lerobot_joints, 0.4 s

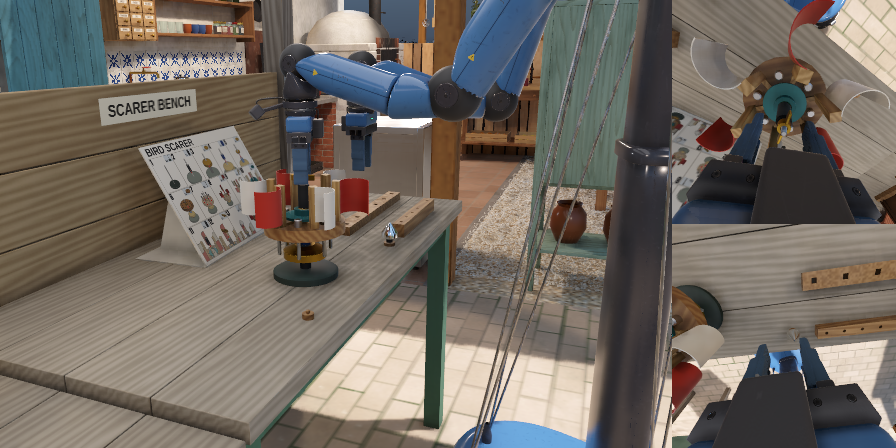R joints -9 9 102 0 -111 18, 478 -150 204, 0 0 -100, -14 -99 0, 44. L joints -16 25 81 0 -106 -155, 564 80 219, 0 0 -100, -17 99 0, 57. Torso joints 838. Base. Camera 241 1270 464, 20 -94 -27, -98 -20 -2
{"right_j1.pos": -9.4, "right_j2.pos": 9.0, "right_j3.pos": 101.7, "right_j4.pos": -0.2, "right_j5.pos": -110.8, "right_j6.pos": 17.5, "right_grip.pos": 46, "left_j1.pos": -15.6, "left_j2.pos": 25.1, "left_j3.pos": 81.1, "left_j4.pos": 0.1, "left_j5.pos": -106.4, "left_j6.pos": -154.7, "left_grip.pos": 60, "t1.pos": 838.4, "forward.pos": 0.0, "left.pos": 0.0, "turn_left.pos": 0.0}

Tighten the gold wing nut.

{"right_j1.pos": -9.4, "right_j2.pos": 9.0, "right_j3.pos": 101.7, "right_j4.pos": -0.2, "right_j5.pos": -110.8, "right_j6.pos": 17.5, "right_grip.pos": 46, "left_j1.pos": -15.6, "left_j2.pos": 25.1, "left_j3.pos": 81.1, "left_j4.pos": 0.2, "left_j5.pos": -106.3, "left_j6.pos": -115.3, "left_grip.pos": 60, "t1.pos": 838.4, "forward.pos": -0.1, "left.pos": -0.1, "turn_left.pos": 0.0}
